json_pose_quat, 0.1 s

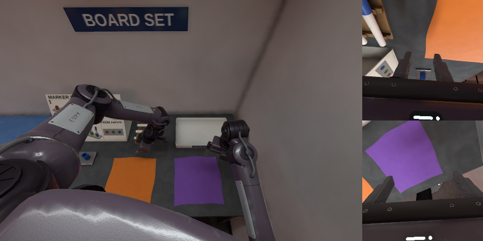R 443 -27 1042, 0 0 -100, 0 -100 0, 110. L 413 392 898, -20 50 -84, -93 -36 0, 40. Base. Camera 127 31 1650, 57 23 -79, 37 -93 0
{"right": {"position": [0.443, -0.027, 1.042], "rotation": [0.001, 1.000, 0.000, -0.001], "gripper": 0.110}, "left": {"position": [0.413, 0.392, 0.898], "rotation": [0.158, -0.792, 0.542, 0.231], "gripper": 0.040}, "base": [0.000, 0.000, 0.000]}

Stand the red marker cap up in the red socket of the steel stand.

{"right": {"position": [0.443, -0.027, 1.041]}, "base": [0.037, 0.016, -0.011]}
